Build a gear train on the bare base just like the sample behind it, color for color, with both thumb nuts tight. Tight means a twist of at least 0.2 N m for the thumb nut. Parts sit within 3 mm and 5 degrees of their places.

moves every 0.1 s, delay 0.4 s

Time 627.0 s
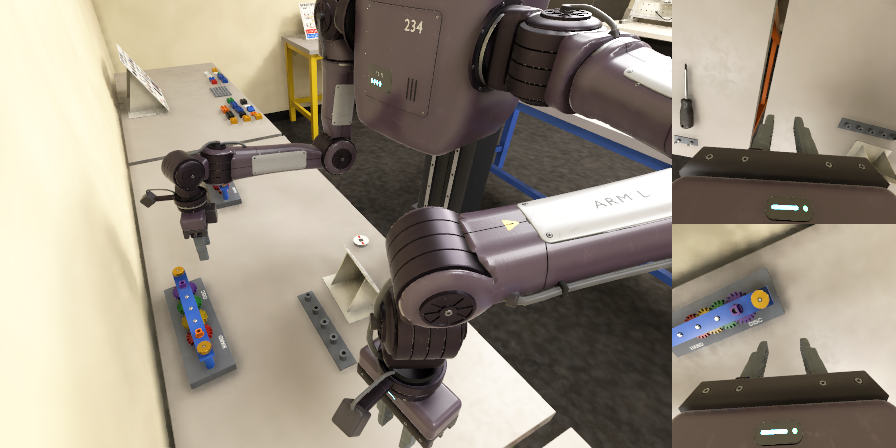C537 R428652422499600500483500599045e508609469 L520628305500600500440500580028e590537309

R538502530500513499507
R539502530500512500500
R539502527500512500500
R540502524500513499500
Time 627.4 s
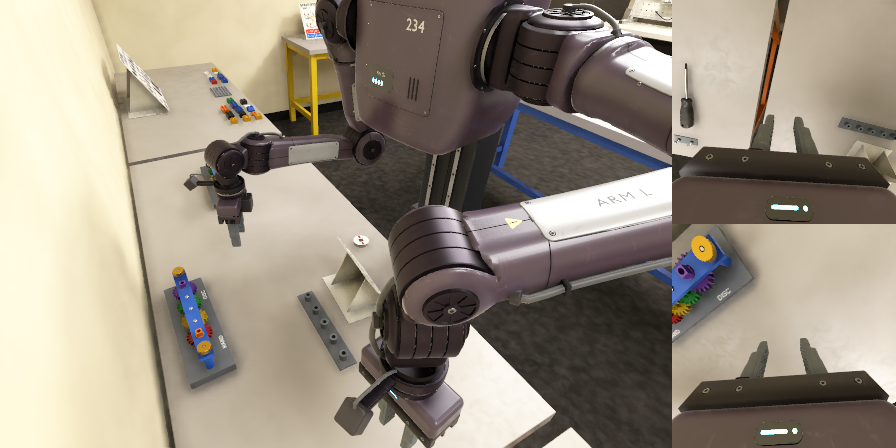C537 R445652435499600500503500600046e526606479 L520628305500600500440500580028e590537309

R542503520500513499504
R544504516500513500500
R544505513500513500500
R545507510500513500500
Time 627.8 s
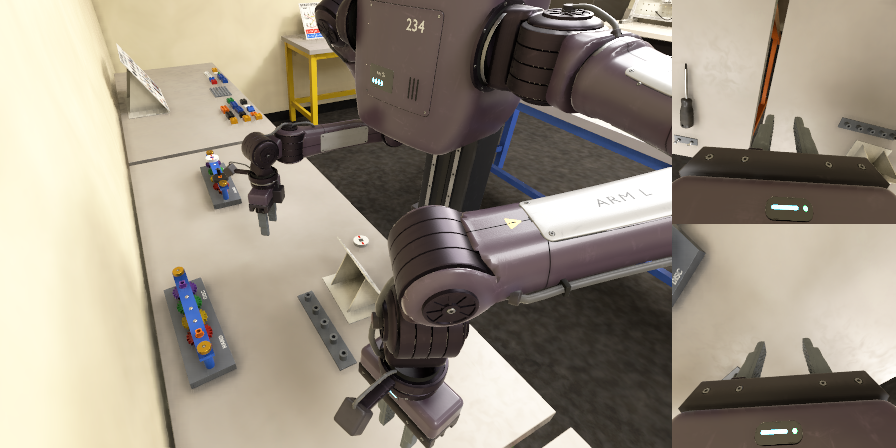C537 R460653445499600500520500598052e540599488 L520628305499600500440500580028e590537309

R545507508500512500500
R545507507499512500500
R544506506499512499503e444477549
R543506506499512499500e436489533
